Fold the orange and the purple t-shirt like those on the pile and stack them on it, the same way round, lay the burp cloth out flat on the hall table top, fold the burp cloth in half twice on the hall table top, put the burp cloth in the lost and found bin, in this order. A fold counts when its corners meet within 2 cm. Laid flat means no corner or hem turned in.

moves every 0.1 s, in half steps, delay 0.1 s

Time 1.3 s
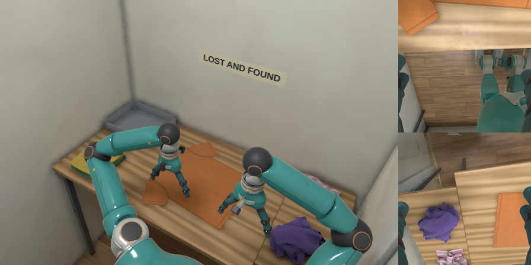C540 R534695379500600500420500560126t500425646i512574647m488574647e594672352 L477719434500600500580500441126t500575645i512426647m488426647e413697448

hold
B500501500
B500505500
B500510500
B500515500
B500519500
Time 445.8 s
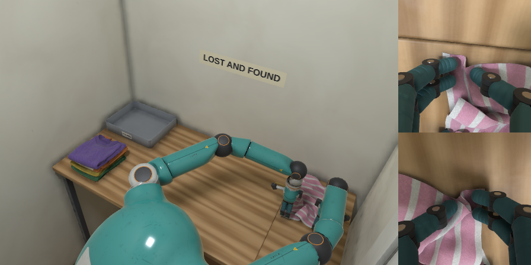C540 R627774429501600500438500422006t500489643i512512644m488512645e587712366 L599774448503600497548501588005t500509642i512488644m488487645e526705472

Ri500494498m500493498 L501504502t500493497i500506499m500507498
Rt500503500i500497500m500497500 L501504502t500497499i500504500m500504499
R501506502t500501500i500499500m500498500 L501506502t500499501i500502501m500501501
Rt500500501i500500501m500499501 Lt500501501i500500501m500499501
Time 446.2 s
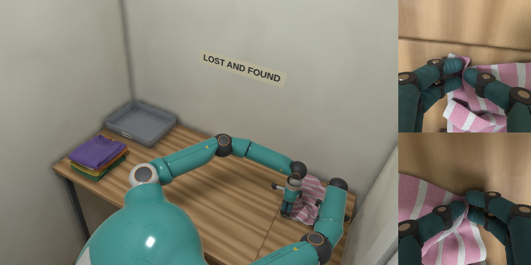C540 R628774428501600500438500422001t500491642i512509644m488510644e587712366 L599774448504600497548501588001t500507642i512489644m488490644e526705473

Rt500498502m500500501 L501508502t500502501i500499501m500499501
R500508502i500500501 Lt500502501
Rt500500501i500498500m500498500 Lt500502502m500499501
R501510502t500501500 Lt500504503i500498503m500499502
Rt500505498i500494498m500494498 L503508505t500500501i500499501m500501500
R501508502t500507498i500493498m500493498 Lt500492497i500505499m500507498
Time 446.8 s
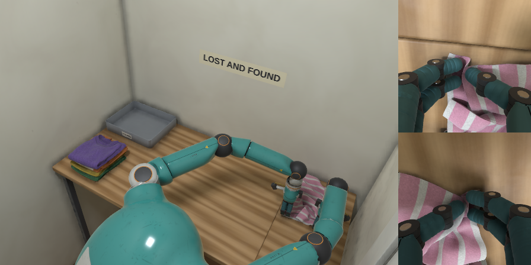C540 R628774429501600500438500422002t500491643i512510645m488510645e586712367 L599773448504600497548501588003t500509644i512489645m488489645e526705472

Lt500488494i500509497m500510496
Rt500508497i500493498m500493498 Lt500490495i500508498m500508497
R501508504t500514493i500488495m500487495 Lt500488494i500510497m500510496
Rt500515492i500486494m500486494 L503508505t500486493i500511496m500511495
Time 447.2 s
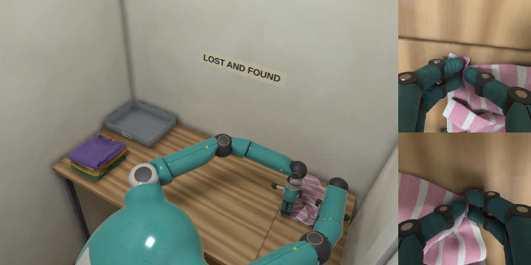C540 R628774429501600500438500422000t500492643i512509645m488509645e586712367 L599773448504600497548501588000t500508643i512490645m488491645e526706472

R501508504t500522486i500480490m500480490 Lt500478487i500518492m500518492
Rt500523486i500480490m500480490 L503508505t500475484i500519490m500520490
R501508502m500480490 Li500519491
hold
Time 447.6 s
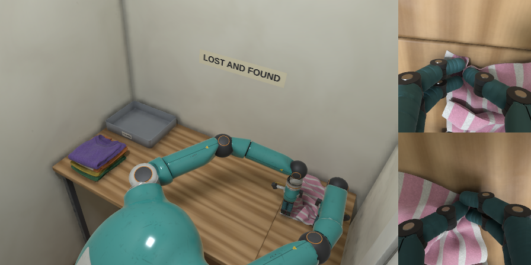C540 R628774429501600500438500422000t500497641i512499641m488508645e586712368 L600774449504600497548501588000t500506643i512493644m488491645e526706472

R502508500i500489494m500479490
hold
L500508502
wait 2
R501504502 L499504504502500500500
R501498502 L497498505
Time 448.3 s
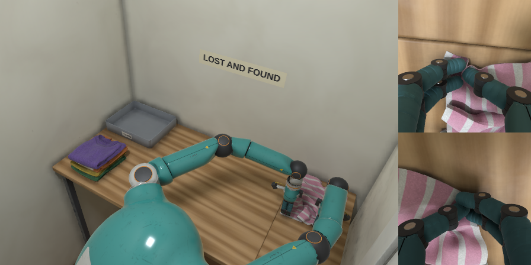C540 R628774429500600500438500422000t500497641i512499642m488508645e586712368 L600774449504600497548500588000t500506643i512493644m488491645e526706472

R503490503502498500500 L497490505502502500500
R503480505504498499500 L497482503504504499500t500478486
R503474505504500499500t500519488m500479489 L497476503504504499500m500518491
R503472503504498499500 L494474509504504499500
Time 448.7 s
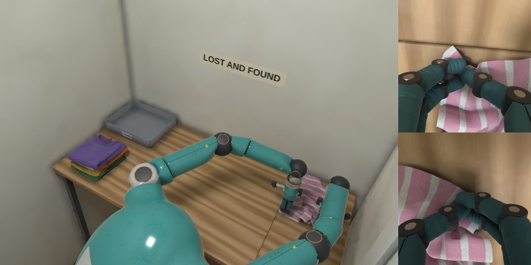C540 R628772430500600501438501421000t500498641i512499642m488507645e586711368 L599772450504600499549499587000t500504642i512494644m488494644e526704473

R501474502504498499500t500519488 L491474510504504499500
R498474501504498499500 L489474512504504499500t500478486
R498472501m500478489 L489472512502504499500
R498472501504498501500 L489472512502504500500
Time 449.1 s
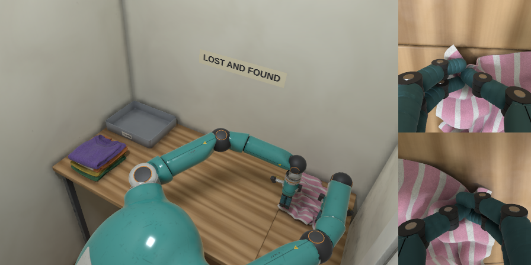C540 R629765430501600505439504421000t500498641i512499642m488508645e586708366 L597765452505600503552495585000t500504642i512494644m488494644e523699476

R498476501i500488493 L492476508502504500500
R500482500502500499500m500478488 L492480506502504499500
R500486502502500499500t500520487 L492486506
R500490502 L495490505500502500500
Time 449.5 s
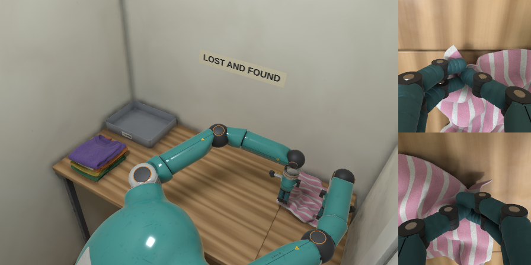C540 R628760431502600507440506420000t500498641i512499642m488507646e586706365 L595760454506600504554493584000t500504642i512494644m488494644e521696478

R500494502
Rt500519488
hold
hold
